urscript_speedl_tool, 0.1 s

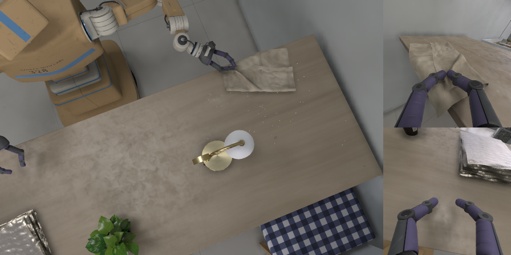R -652 1067 31, 27 74 -61, -85 -12 -51, 34, tips 0 -26 146, 0 25 147. L 172 1157 462, 91 24 -34, -30 -21 -93, 0, tips 0 7 147, 0 -9 149. Camera 1937, 0 99 17, 100 0 0

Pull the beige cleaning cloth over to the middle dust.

speedl(in_tool([0.000, 0.000, 0.000, 0.00, 0.00, 0.00]), a=5) # right
rq_move(186) # right
set_thumb([0.000, 0.000, 0.000]) # right
set_index([0.000, 0.000, 0.000]) # right
speedl(in_tool([0.000, -0.003, -0.001, 0.00, 0.00, 0.00]), a=5) # left
rq_move(255) # left
set_thumb([0.000, 0.000, 0.000]) # left
set_index([0.000, 0.000, 0.000]) # left
